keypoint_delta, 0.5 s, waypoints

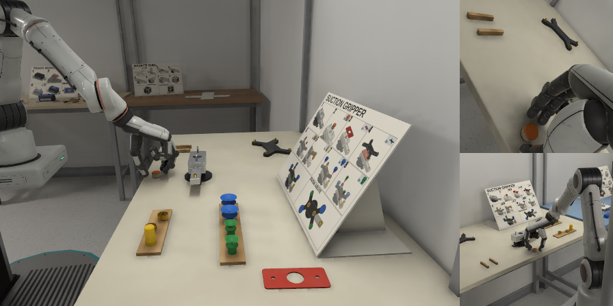R -252 374 982, 2 100 1, 84 -2 54, 41, tips 21 35 177, 33 97 178, 9 98 178, -14 57 94, -30 55 85. Base. Camera 1253, -1 31 95, 100 2 0

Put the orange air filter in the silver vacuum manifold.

R501504500509500505491500493t500506500i500493500m500495500r500500500l500500500
